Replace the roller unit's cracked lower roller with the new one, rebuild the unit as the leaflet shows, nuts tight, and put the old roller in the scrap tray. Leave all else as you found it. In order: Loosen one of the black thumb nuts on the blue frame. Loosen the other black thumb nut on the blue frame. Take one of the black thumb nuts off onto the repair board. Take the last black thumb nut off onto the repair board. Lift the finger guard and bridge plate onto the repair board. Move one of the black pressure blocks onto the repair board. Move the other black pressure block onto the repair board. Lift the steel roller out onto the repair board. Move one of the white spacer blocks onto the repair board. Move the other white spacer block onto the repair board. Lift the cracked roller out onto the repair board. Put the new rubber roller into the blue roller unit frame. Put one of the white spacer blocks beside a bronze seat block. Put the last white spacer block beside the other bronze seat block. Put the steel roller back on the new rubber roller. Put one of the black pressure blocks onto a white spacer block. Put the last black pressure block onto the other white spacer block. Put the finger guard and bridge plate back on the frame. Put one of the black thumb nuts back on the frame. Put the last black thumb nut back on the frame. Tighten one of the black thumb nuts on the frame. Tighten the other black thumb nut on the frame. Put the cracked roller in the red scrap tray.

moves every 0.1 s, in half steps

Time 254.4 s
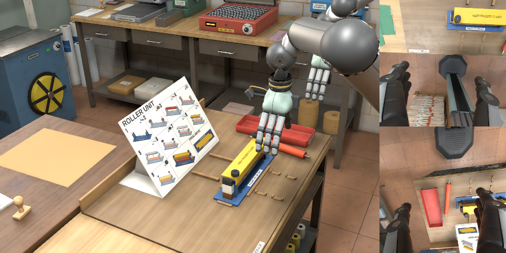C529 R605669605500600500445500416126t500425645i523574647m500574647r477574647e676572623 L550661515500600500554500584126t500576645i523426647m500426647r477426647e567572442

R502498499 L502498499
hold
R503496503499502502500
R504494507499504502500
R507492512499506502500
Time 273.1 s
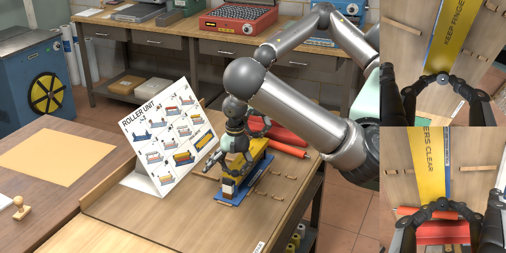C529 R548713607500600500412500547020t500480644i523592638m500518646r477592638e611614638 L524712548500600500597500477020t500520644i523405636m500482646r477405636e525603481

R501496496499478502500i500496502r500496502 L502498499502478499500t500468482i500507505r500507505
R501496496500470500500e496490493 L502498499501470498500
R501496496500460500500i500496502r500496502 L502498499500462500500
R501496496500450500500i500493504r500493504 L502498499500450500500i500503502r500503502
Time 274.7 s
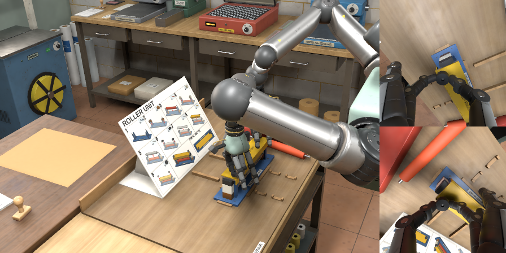C529 R548712607500600500525500403020t500480644i523578645m500518646r477578645e612607634 L524712547501600500452500588019t500520644i523414642m500482646r477414642e518613478

R504496501502396501500 L504498499500396500500
R504496501502396501500e496506501 L504498499500396500500e493514502
R504496501500396500500 L502498499500396500500e499504504
R503496503500396500500e497506503 L502498501499396502500e505492505
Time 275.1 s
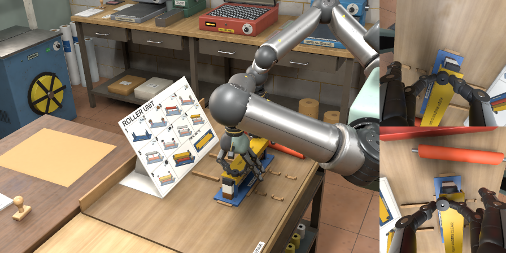C529 R548712606500600500591500457020t500480644i523578645m500518646r477578645e612607633 L524712547501600500402501519019t500519644i523414642m500482646r477414642e517616477

R501496502502396501500 L502498501499396502500
R501496502501398502500 L502498501500396500500e496508501
R501496502499396502500e499504504 L502498501500396500500e498504501
R501496502500396500500 L502498501500398500500e503492503
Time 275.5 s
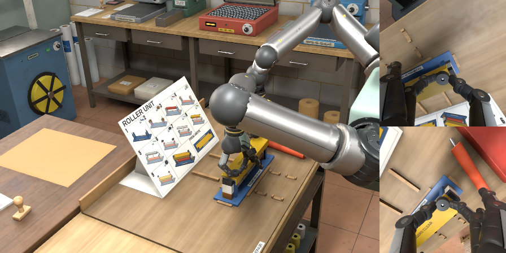C529 R548712606500600499595500533020t500480644i523578645m500518646r477578645e612607633 L524712547500600500416500446019t500520644i523414642m500482646r477414642e517616478

R499496502500398500500e497500497 L502498501500398500500
R499496502501396502500e498506501 L502496501500396500500
R499496502499396502500 L502498501500396500500e501498504
R498496501499396502500e499504504 L502498501500396500500e505488505
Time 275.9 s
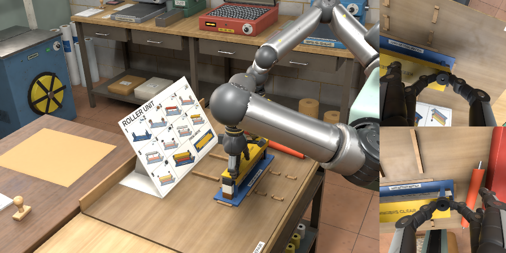C529 R549712607501600500553500585020t500480644i523578645m500518646r477578645e611607633 L524712548501600500469501405019t500520644i523414642m500482646r477414642e517616478

R498496501499396502500 L502496501500398500500
R498496501499396502500 L502496501500396500500
R498496499499396502500 L502498501500394500500e495514505
R498496499499406502500 L502498501498406499500e500500506
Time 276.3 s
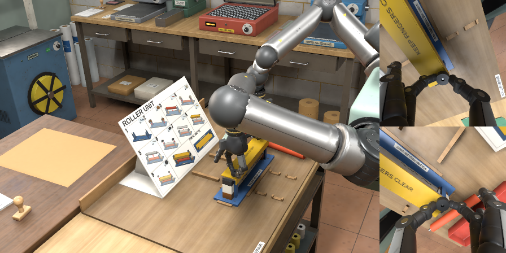C529 R549712607500600500479500598020t500480644i523578645m500518646r477578645e612605632 L524712548500600501544501410019t500520644i523414642m500482646r477414642e516617477

R498496499499422502500 L502496501498424499500e507488506
R499496498500448500500 L502496499500448500500
R499496498500476500500 L502496499500476500500
hold
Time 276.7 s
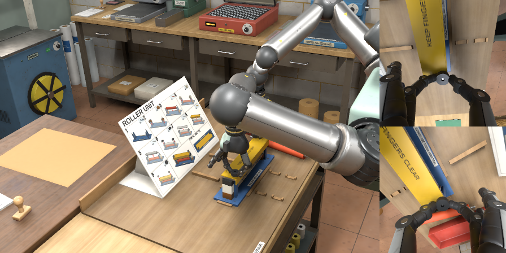C529 R549712607501600500442500581020t500480644i523578645m500518646r477578645e612603630 L524712548500600500576500435020t500520644i523414642m500482646r477414642e517616478

hold
R502498499500500500500
hold
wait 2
R499496498499502502500t500530485m500456472 Lt500471485m500545471
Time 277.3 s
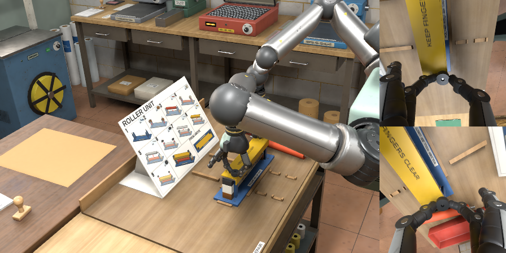C529 R549712607501600500442500581020t500480644i523578645m500518646r477578645e612603630 L524712548500600500576500435020t500520644i523414642m500482646r477414642e517616478

R497496495t500515495m500478491 L501498498500502500500t500486495m500523491
R497496495498504501500t500500499m500499500 L501498498500504500500t500501500m500501500
R497496495498506499500t500499500m500501500 L501498498500506500500m500499500
R497498497500512500500 L501498498500512500500
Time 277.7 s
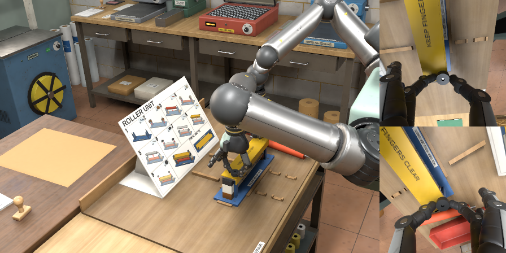C529 R548712607500600500444500583024t500478644i523578645m500520647r477578645e612603630 L524712548500600500574500433024t500522644i523414642m500480647r477414642e517616477

R499498498500522500500t500500499 L502498499500522500500t500500499m500500499
R501498498500540500500t500499499m500500499 L502500499500540500500t500501500m500499500
R502498499500560500500t500495500i500505498m500505500r500505498 L502500499500560500500t500505500i500497498m500494500r500497498
R502498499500582500500t500494501i500513493m500506500r500513493 L502498499500580500500t500507500i500491494m500493500r500491494e507486504
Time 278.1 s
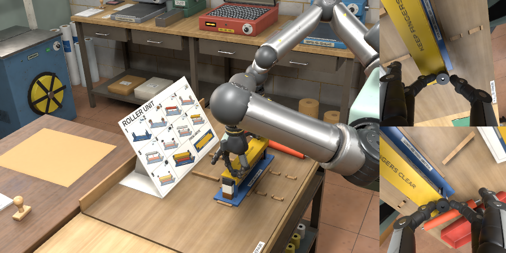C529 R548712607500600500470500595027t500477644i523578645m500522646r477578645e611605631 L524712548500600500551500414027t500524644i523414642m500478647r477414642e517615477

R504500501500598500500i500514492r500514492 L502498499500598500500i500488491r500488491
R502498499500606500500t500498501i500514492m500502500r500514492 L502498501499606502500t500503501i500489491m500498500r500489491
R502498499500608500500i500512491r500512491 L502500501500608500500t500500501i500492493r500492493e510484509
R502498499500606500500i500510492r500510492e495518509 L501498498500608500500m500501500
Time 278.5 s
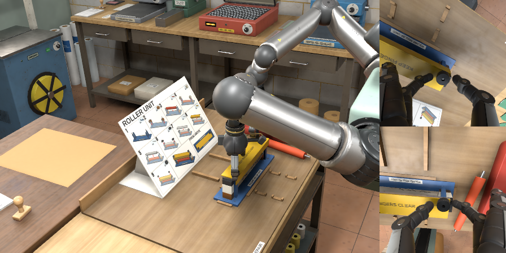C529 R548712607500600500545500589036t500472645i523596635m500526646r477596635e611610635 L524712548500600500477500403038t500529645i523405635m500473647r477405635e519612478

R504500499500606500500i500505496r500505496 L501496498500606500500t500499500
R502498499500608500500i500507494r500507494 L502498499500608500500i500494495r500494495
R502500501500608500500 L502500499500608500500e510484509
R500500500500608500500i500504497r500504497 L502498499500608500500i500497497r500497497
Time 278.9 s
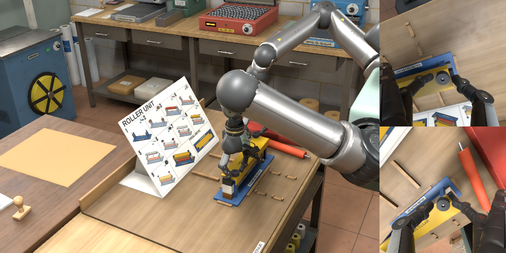C529 R548712607500600500595501530036t500473645i523602630m500526646r477602630e611614638 L524712547500600500414500449036t500528645i523400632m500474647r477400632e521608479

R502498499500606500500e494516507 L502498501502606501500i500497497r500497497
R502498499500606500500 L502498499502606501500
R501498498500608500500e494506498 L501498498499608502500
R501498498500606500500e495498495 L502498499499608502500e502500507
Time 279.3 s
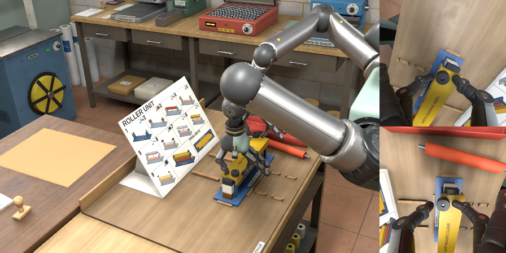C529 R548712607499600500588500452036t500473645i523602629m500526646r477602629e611617639 L524712547500600500404500526036t500528645i523398629m500474647r477398629e524604480

R502498499500606500500 L502498499500606500500
R502498499500606500500e496502499 L501498498500608500500
R502500499501608498500e495494495 L500498500500608500500e497504503
R502498499500608500500 L504498501500608500500
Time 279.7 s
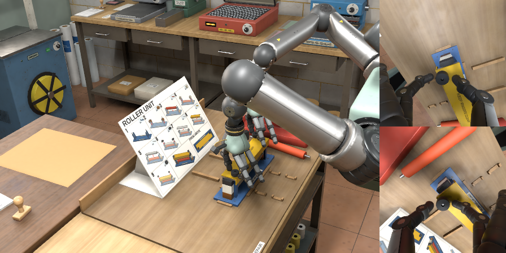C529 R548712607500600500527500404036t500473645i523603629m500526646r477603629e611616639 L524711548500600500452500588036t500528645i523397629m500474647r477397629e524604480

R502498499500606500500e498502499 L502500499500608500500
R502500501500606500500e499496496 L502498499500606500500e498504501
R502498499500608500500 L502498499502606501500
R501498498500606500500e498502499 L501500498502606501500
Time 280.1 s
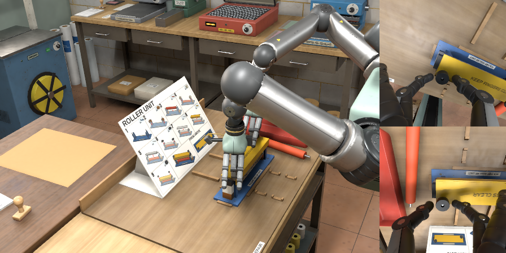C529 R548712607500600500459500409036t500473645i523603629m500526646r477603629e611617639 L524712548500600500520500598036t500528645i523397629m500474647r477397629e524604480

R502498499500608500500e499496496 L501498498500608500500e497504503
R502498499500606500500 L502498499500608500500
R502498499500606500500e498504501 L502498499500608500500
R502500501500608500500e499496498 L502498499499608502500
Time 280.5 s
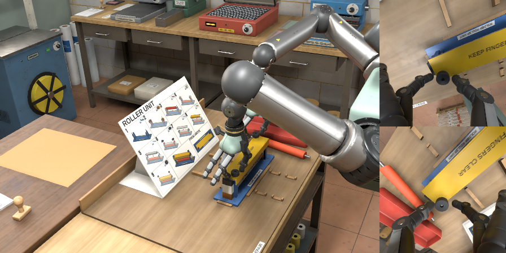C529 R548712607501600500403500476036t500473645i523603629m500526646r477603629e611617639 L523712548500600500589500545036t500528645i523397629m500474647r477397629e524603481

R502498499500604500500 L502498499500604500500
R502498499500586500500e497510503 L504498499500588500500
R502498499500564500500 L502498499502564501500
R502498499499534502500 L501500498500534500500
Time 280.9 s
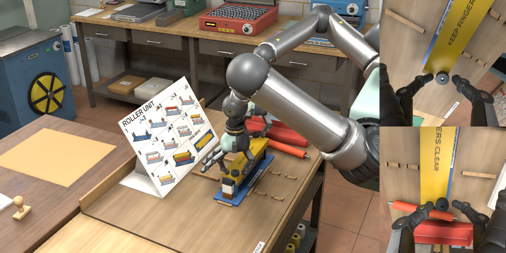C529 R548712607500600500408501539036t500473645i523603629m500526646r477603629e611618640 L524712548500600500598500482036t500528645i523397629m500474647r477397629e527600482

hold
L502498499
hold
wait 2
Rt500504500m500497500 Lt500497500m500504500
